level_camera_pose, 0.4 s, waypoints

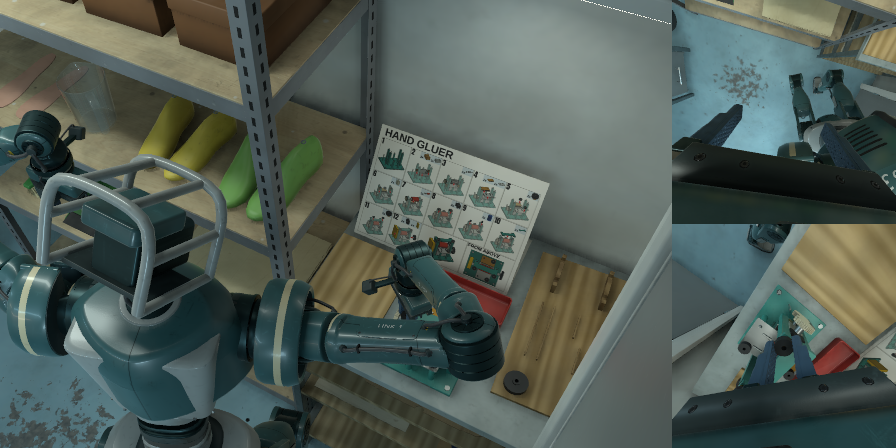R 123 1260 743, 0 100 0, -38 0 93, 23. L -512 989 814, 0 100 0, 88 0 -47, 110. Base. Camera 1421, -2 79 62, 100 2 0
R531815436500600500462500593023 L372747454500600500588500453110 B500500500

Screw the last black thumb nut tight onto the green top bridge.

R531815436500600500467500594013
